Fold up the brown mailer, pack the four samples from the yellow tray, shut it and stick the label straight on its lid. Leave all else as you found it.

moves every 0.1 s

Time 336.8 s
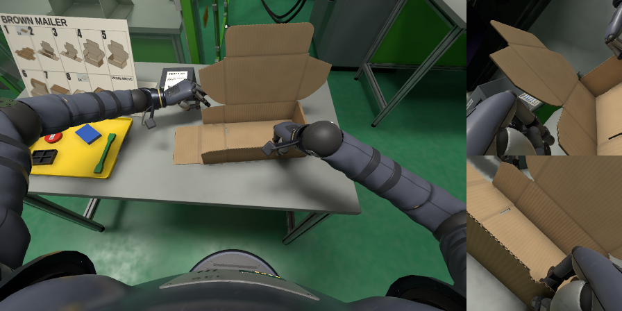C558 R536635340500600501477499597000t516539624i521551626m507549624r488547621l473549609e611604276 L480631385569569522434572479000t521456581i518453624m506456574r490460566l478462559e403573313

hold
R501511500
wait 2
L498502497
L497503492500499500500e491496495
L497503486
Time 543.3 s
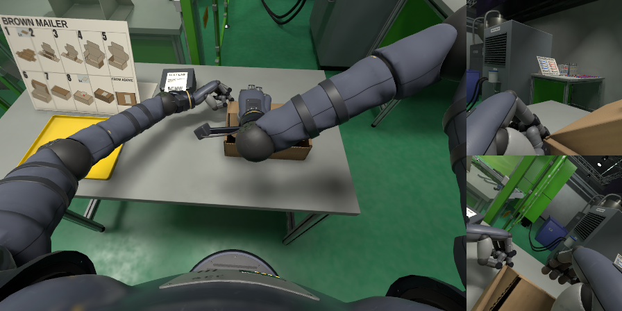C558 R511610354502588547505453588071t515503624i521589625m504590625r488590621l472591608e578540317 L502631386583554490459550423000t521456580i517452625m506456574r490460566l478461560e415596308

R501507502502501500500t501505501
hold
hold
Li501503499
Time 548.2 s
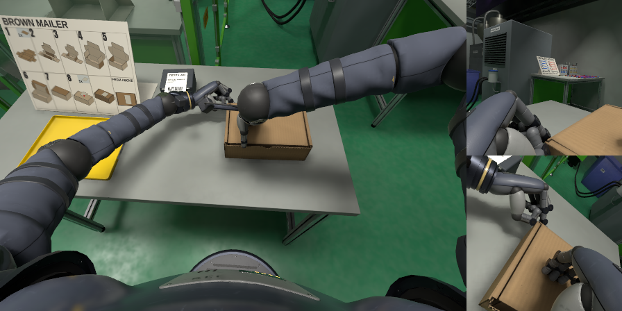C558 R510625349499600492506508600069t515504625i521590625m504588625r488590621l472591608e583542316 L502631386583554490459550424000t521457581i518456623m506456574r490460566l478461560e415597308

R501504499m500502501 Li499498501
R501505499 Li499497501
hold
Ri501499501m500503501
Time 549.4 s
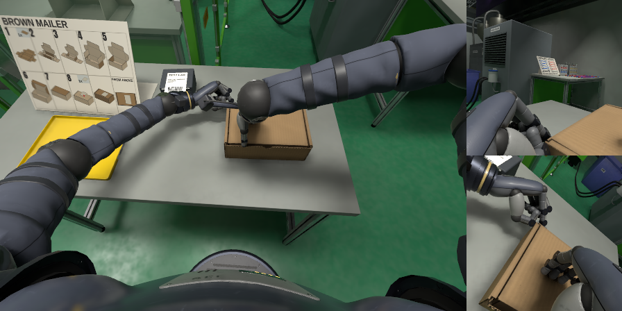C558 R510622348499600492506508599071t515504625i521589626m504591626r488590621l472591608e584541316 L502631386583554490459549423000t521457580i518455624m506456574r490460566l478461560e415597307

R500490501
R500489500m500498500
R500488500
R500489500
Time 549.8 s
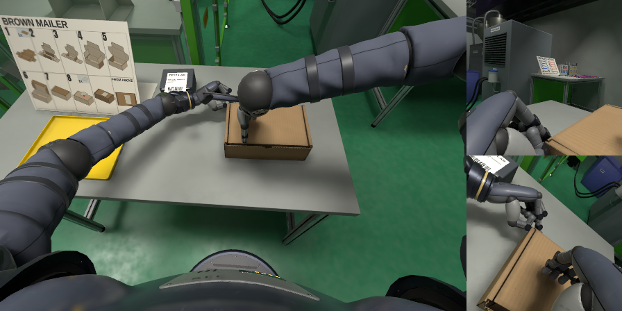C558 R510618349499600492506508599070t515504625i521589626m504589625r488590621l472591608e584539315 L502631386583554490459550423000t521457580i518455624m506456574r490460566l478461560e415597307

R500493500
hold
hold
hold
R503500501500497500500e503496499 L492497501501498501500
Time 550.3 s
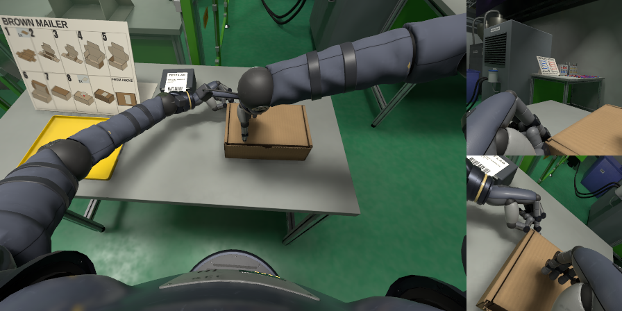C558 R510616349499600492506508599070t515504625i521589626m504589625r488590621l472591608e585538315 L502631386583554490459549423000t521457580i518455624m506456574r490460566l478461560e415597307

R506499503501494500500t500503500i500498500m500496500r500496500l500496501 L483493502502496502500
R510498504502491501500t500504500i500497500 L476486497505492501500
R513498504502489502500m500495500r500495500l500494501 L473482489507489501500
R514497506503487502500t500504500i500497500m500496500r500496500 L474483485508487501500
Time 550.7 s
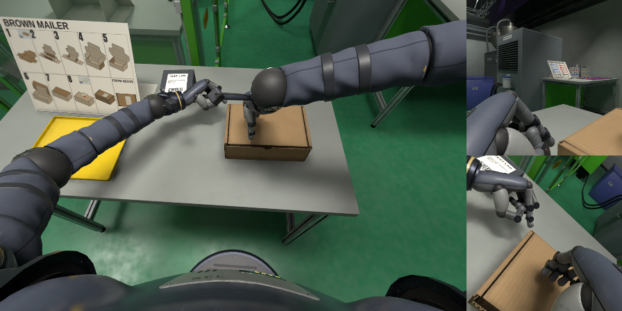C558 R514617350499600493495507600064t515507625i521587626m504586626r488586621l472588609e591538312 L494628385583556501465553423000t521457580i518455624m506456574r490460566l478461560e404596300

R514497506503487502500t500504500i500496500m500495500r500495500l500495500 L478487484509487501500
R514497506503487502500m500495500r500495500 L481492486509487502500
R514496507502487502500t500504500i500496500m500495500r500495500l500496500 L483495489509487503500
R514496507502487501500t500504500i500496500m500495500r500495500l500496500 L484496491509488504500
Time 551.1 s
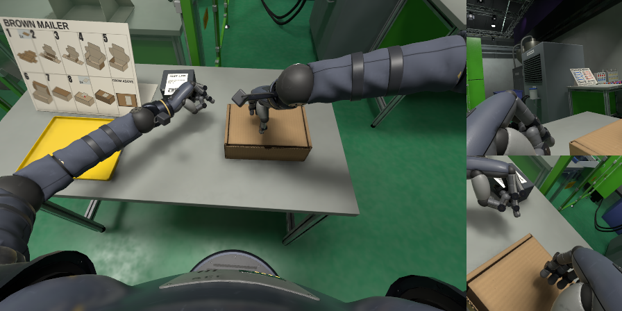C558 R520616353497600497473502596055t515511625i521583626m504580626r488580621l472582609e601538307 L483623380577557527480563425000t521457580i518455624m506456574r490460566l478461560e394601286

R514496507503488501500t500508500i500492500m500495500r500495500l500496500 L484497492510488504500
R514497507503488502500t500504500i500495500m500495500r500495500l500496500e516497488 L484498492510488503500
R515496507502487502500t500504500i500495500m500494500r500495500l500496500 L484499493510488503500
R515496507502487501500t500504500i500494500r500495500l500496500 L484499495509487504500
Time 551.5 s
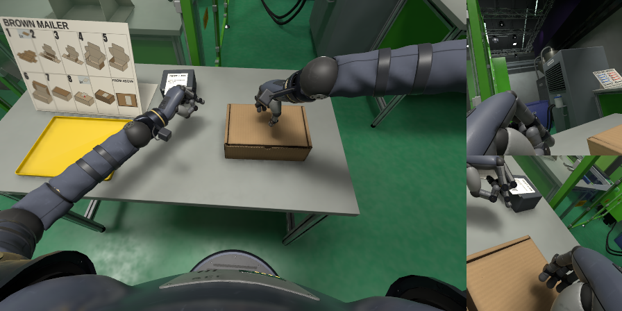C558 R526614356496600500457498590043t515517625i521576626m504574626r488575621l472577609e608537302 L476622377568556547488572431000t521457580i518455624m506456574r490460566l478461560e395610273

R514497508502487502500t500504500i500494500m500494500r500495500l500496500 L485500496508487504500
R514498508503487502500t500505500i500494500r500495500l500496500 L485501497507487505500
R514497508503487501500t500505500i500493500m500494500r500495500l500495500 L486501498505486507500
R514497507502487501500t500505500r500496500l500495500 L487501498504486507500e509512485
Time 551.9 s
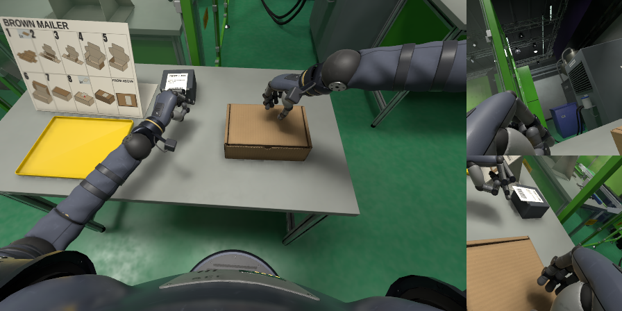C558 R532613360493600503438493578030t516522625i521569626m504567626r488568621l472571609e613536298 L468621376550555567496579439000t521457580i518455624m506456574r490460566l478461560e400619262

R514496508503487502500t499505500i500493500m500494500r500496500l500495500 L487501498504486507500
R515497508503487502500t499506500r500496500l500495500 L486502498504486507500
R515497507503487501500t500506500i500494500m500495500r500496500l500494500 L486502498504486508500
R515497507503487501500t500506500r500495500l500494500 L486503499504486508500
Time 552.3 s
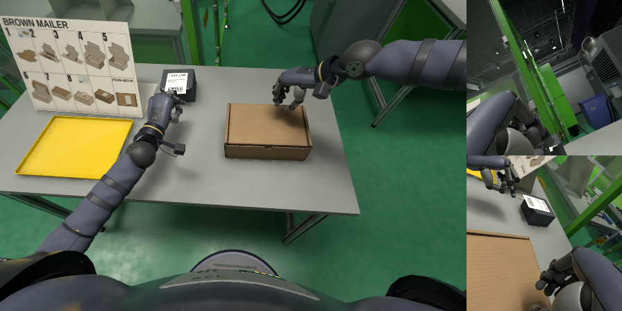C558 R539610364490599506425489565017t515529625i521562626m504561626r488563621l472565609e617540294 L461622376529555578499582443000t521457580i518455624m506456574r490460566l478461560e406624256

R514497507502487501500t500506500i500493500m500494500r500495500l500494500 L486503500504486507500
R514497507502487502500t500506500i500493500m500494500r500495500l501494500 L486504500504486507500
R514497507503487502500t500506500i500493500m500494500r500495500l501494500 L488504500504487507500
R512498505502489501500t500506499i500494499m500494499r500495500l500494500 L491503499503489506500
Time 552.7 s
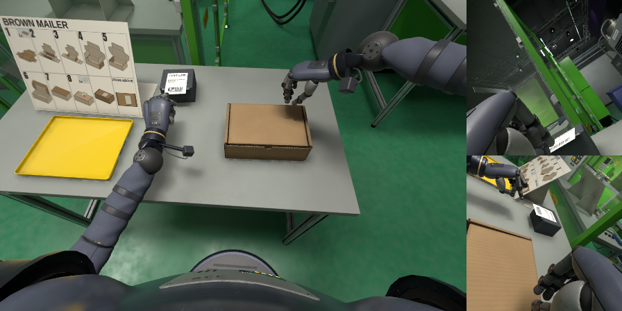C558 R545609367486599507414484548003t515536625i521554626m504555626r488557621l473557610e620549292 L454623376506552585501585448000t521457580i518455624m506456574r490460566l478461560e418630250

R508499504502492501500t500506500r500495500 L493502499502492504500
Rt500505500r500495500 L495501500501495502500
R501500500500499500500t500501499m499500500 L498500500
Rt501512495i500493497m500497499
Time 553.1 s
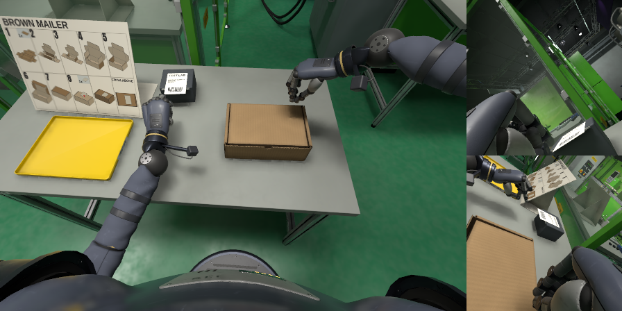C558 R547609368484599507411483542000t515540625i521552626m504551625r488551622l472553610e621552292 L451624376497550586502586450000t521457580i518455624m506456574r490460566l478461560e424632248

R500500500t503525488i499485494m501493497
Rt505537479i498478489m501489495 L501500500
Rt506537477i496477488m501490494
Ri495479488 Lt500499502i499495502m500500501
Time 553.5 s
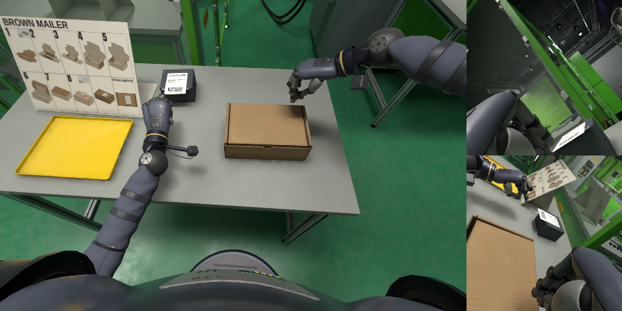C558 R547609368484599507411483542000t513549621i522550625m502548624r488551622l472553610e621552292 L452624376497550586502586450000t521457580i518455624m506456574r490460566l478461560e424632248

Rt507530480i497478488 Lt500501517i499486504m500499512
Lt497518538i499462505m499490532
Ri497479489 Lt495546541i504454502m499461547
Lt495551527i504459498m501441538l501500500
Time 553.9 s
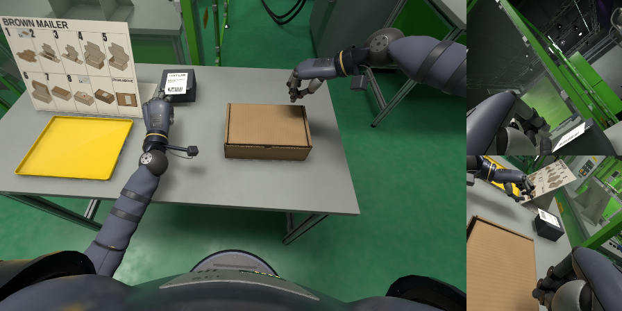C558 R547609368485599507411483542000t513550621i521549625m503549624r488551622l472553610e621552292 L452624376497550586502586450022t518471616i517422629m505447606r490460566l478461560e424632248

Li505478497m502447519
Lt499519498i504486497m501474504
Li503492498m500490499
hold
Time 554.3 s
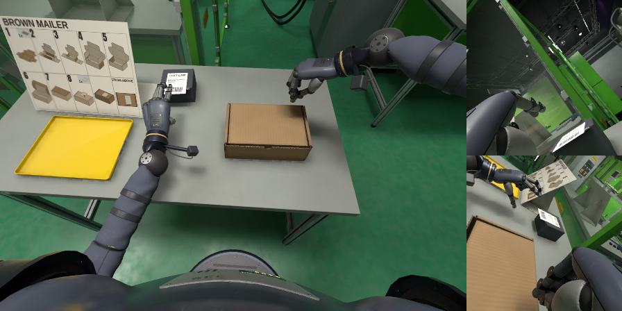C558 R547609368485599507411483542000t513550621i521550625m503549624r488551622l472553610e621552292 L452624376497550586502586450096t515510624i523397625m506397626r490460566l479461560e424632248

Li501497499
Ri497478488 L499501502t500496501i501504501m500503500
L499503506t500490502i500507502m500506500r500500498l500499499
L499505511501501500500t500492501i500510501m500507500r500500499l500499500
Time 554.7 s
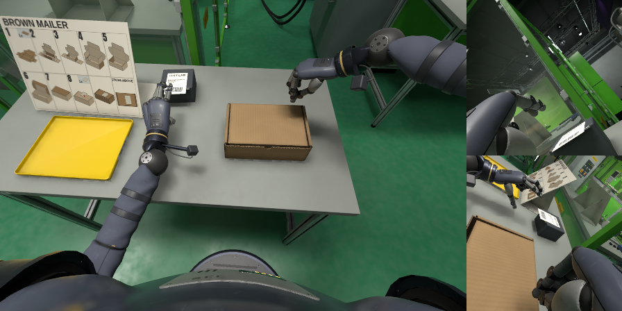C558 R547609368485599507411483542000t513550621i522549625m503549624r488551622l472553610e621552292 L451624377497550586502586450095t515508624i524398625m506397625r490460566l479461560e424632249

Rt507529481 L499507516502501500500t500494500i500505500m500510500
L498508520502500500500t500490499i500510499m500512500r500500501
Ri497479489 L498508521t500489500i500510500m500512500e510500517
L498508520501500500500t500488500i500511500m500512500e500498519
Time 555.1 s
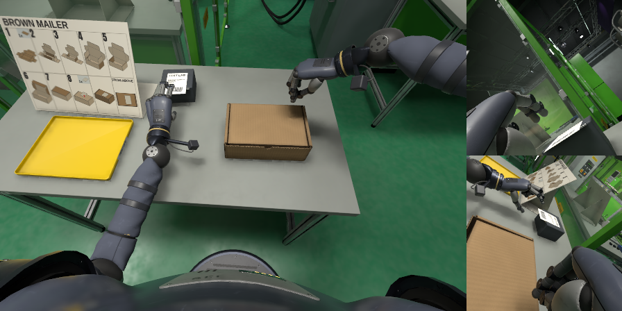C558 R547609368484599507411483542000t513550621i522549625m503549624r488551622l472553610e620552292 L451628386497548588502588452071t515496624i524410625m506410625r490460566l478460560e430633255

Re500496501 L499508521502501500500t500487500i500512500m500512500
L499507521503500500500t500489500i500511500m500512500
L499505521t500490500i500512500m500512500
L499503519501500500500t500491500i500511500m500510500
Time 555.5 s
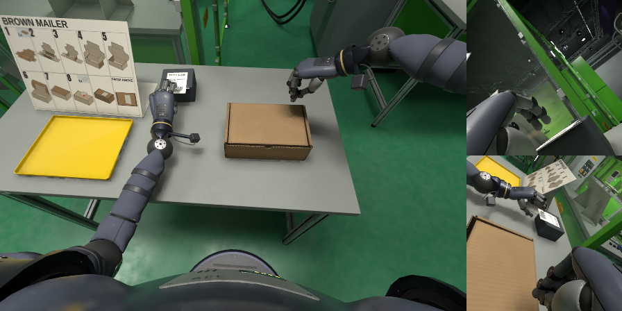C558 R547608368485599507411483542000t513550621i521549625m503549624r488551622l472553610e620550292 L450630395497545589501589455044t515483624i524424626m506425625r490460566l478460560e428630265

L499501515t500492500i500506500m500505500
L500500509t500497500i500504500m500503500
Lt500497500
Lt500497499i500504499m500503499r500500499l501500499
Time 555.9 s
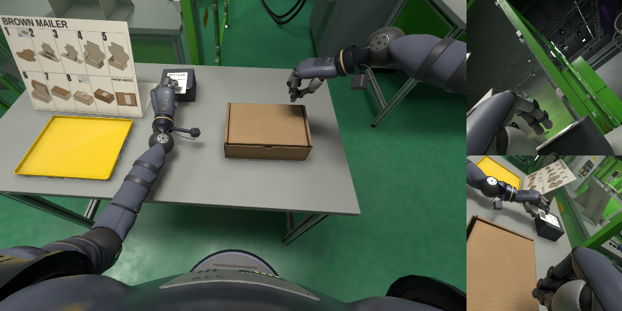C558 R547608368485599507411483542000t513550621i521549625m503549624r488551622l472553610e620550292 L450630399498545589501589455030t515476624i524431626m506431625r490460566l478460560e427629269

Lt500498500i500501500m500501500r500499500l501500500
Lr500500501
Lr500500501
hold
L499499498
hold
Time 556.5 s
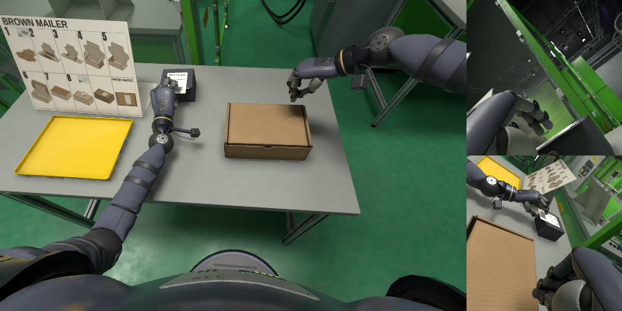C558 R547608368484599507411483542000t513550621i521549625m503549624r488551622l472553610e620550292 L450630399498545589501589455028t515474624i524432626m506432625r490460566l479460560e427629269

L500500499
hold
hold
L500500502t500495500i500505500m500504500
Li500506500m500505500
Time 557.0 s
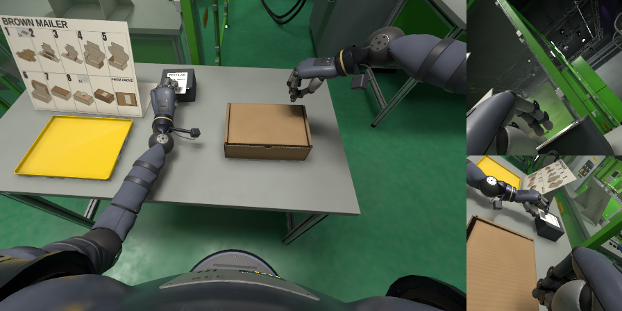C558 R547608368485599507411483542000t513550621i521549625m503549624r488551622l472553610e620550292 L450630399498545589501589455024t515472624i524434626m506434625r490460566l479460560e427629269

L500500502t500495500i500506500
L500500501t500495500i500506500m500505500
Lt500496500i500506500m500505500
Lt500496500i500506500m500505500
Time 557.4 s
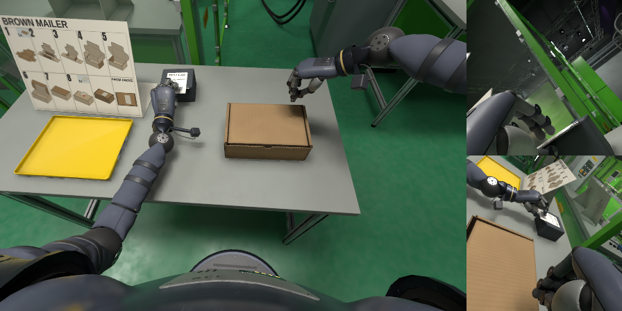C558 R547608368485599507411483542000t513550621i521549625m503549624r488551622l472553610e620550292 L450630400498545589501589455011t515467625i524441626m506440625r490460566l479460560e427629270

Lt500495500i500507500m500505500
Lt500495500i500507500m500505500
Lt500495500m500505500
Lt500495500i500502499m500505500
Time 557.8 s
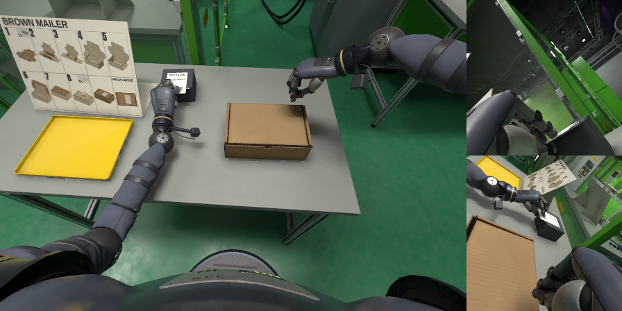C558 R547608368485599507411483542000t513550621i521549625m503549624r488551622l472553610e620550293 L450630400498545589501589455002t515463625i524446627m506445626r490460566l479460560e427629270

Lt500498499i499505498m500500499
Lt500493497i498508497m500502498r500500498l500500499
Lt501488496i497511497m500505497r500500497l500500497
Lt501486495i497511496m500506497
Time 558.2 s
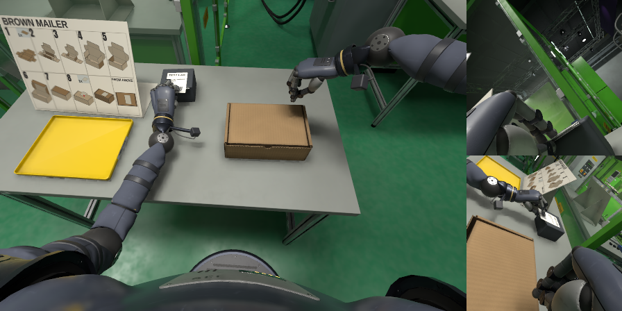C558 R547608368484599507411483542000t513550621i521549625m503549624r488551622l472553610e620550293 L450630400498545589501589455000t515460624i524447626m506446625r490460564l479460558e427629270

Li497511496r500500497
Li497511496r500500497l501500498
L500502500500500501500l501499498
L500500500r500500497l501499498
